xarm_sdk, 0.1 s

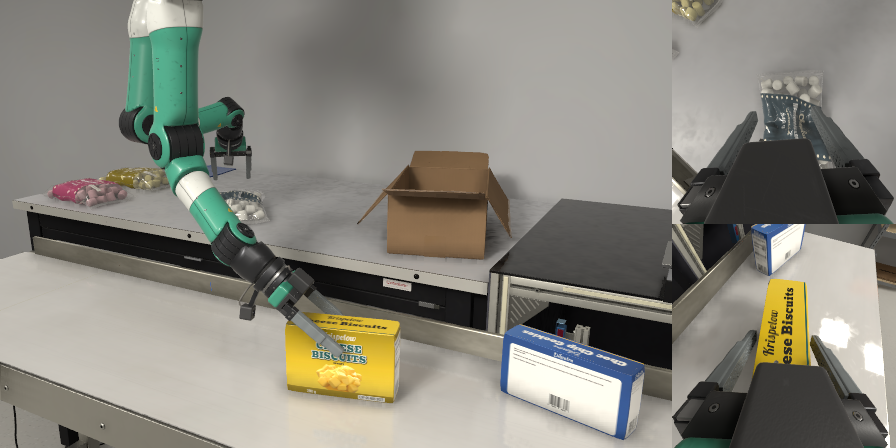R 206 -426 98, 65 -44 -63, -56 -83 0, 80. L 180 422 223, 11 62 -78, 99 -16 0, 80. Base. Camera -134 -1379 581, 32 91 -27, 94 -33 -1
right.set_servo_cartesian([205.6, -425.7, 97.8, 179.7, -51.3, -33.6])
right.set_gripper_position(850)
left.set_servo_cartesian([179.6, 421.9, 223.5, 179.7, -38.9, 80.9])
left.set_gripper_position(850)
base.move(0.0, 0.0, 0.0)

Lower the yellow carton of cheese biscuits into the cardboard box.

right.set_servo_cartesian([204.7, -426.1, 91.8, 179.7, -51.3, -33.6])
right.set_gripper_position(818)
left.set_servo_cartesian([179.6, 421.8, 223.4, 179.7, -38.9, 80.9])
